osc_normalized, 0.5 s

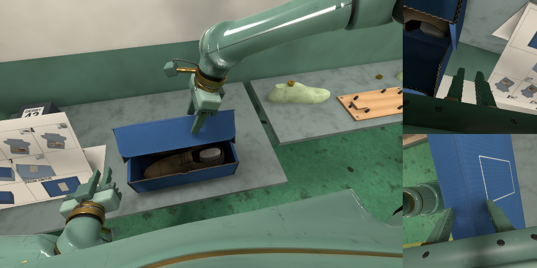R 396 -53 268, -6 31 -95, 100 0 -7, 58. L 326 215 187, 90 3 -43, -6 100 -5, 20. Base. Head -12 57. Camera 93 -14 670, 53 -11 -84, -20 -98 0

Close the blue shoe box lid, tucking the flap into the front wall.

[0.000, 0.000, 0.000, 0.000, 0.000, 0.000, -0.05, -0.006, 0.046, 0.003, 0.000, 0.000, 0.000, 0.63, 0.000, 0.000, 0.000, 0.000, 0.000]
